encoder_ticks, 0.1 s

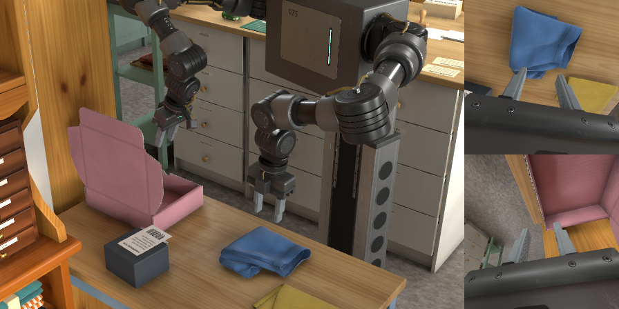R joints 104 15 -132 123 -72 -8 90, 429 -267 174, 8 -37 -93, 97 22 0, 40. L joints 89 31 -107 119 -71 -10 7, 432 186 154, 1 -8 -100, -19 98 -8, 51. Torso joints 793. Base. Camera 1425 1277 1109, -55 -68 -47, -78 63 0
3234,2222,542,3449,1225,1954,3073,40,3056,2405,834,3402,1244,1939,2127,51,793,0,0,2048

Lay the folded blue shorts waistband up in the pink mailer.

3238,2223,543,3452,1224,1957,3073,40,3053,2352,812,3379,1245,1930,2157,56,791,0,0,2048
